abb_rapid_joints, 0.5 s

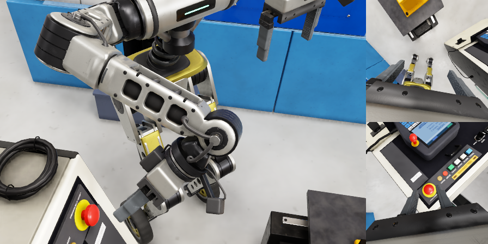R joints -54 145 45 79 93 -111 1, 468 -401 1086, -24 -68 -69, 51 -69 51, 44. L joints 120 6 -76 69 -66 115 -108, 404 -4 1222, 0 0 -100, 0 -100 0, 110. Torso joints 396. Camera 814 -539 1676, -56 40 -72, 57 82 1
T_ROB_R: MoveAbsJ [-53.8,145.5,44.7,79.3,92.7,-111.1,0.9], vmax, fine, tool0;
T_ROB_R: g_MoveTo 43.7;
T_ROB_L: MoveAbsJ [119.9,6.2,-76.1,69.0,-66.0,114.8,-108.1], vmax, fine, tool0;
T_ROB_L: g_MoveTo 110.0;
Set_torso [396.5];

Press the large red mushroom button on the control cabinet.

T_ROB_R: MoveAbsJ [-42.8,141.1,51.1,89.1,95.3,-108.0,2.3], vmax, fine, tool0;
T_ROB_R: g_MoveTo 109.7;
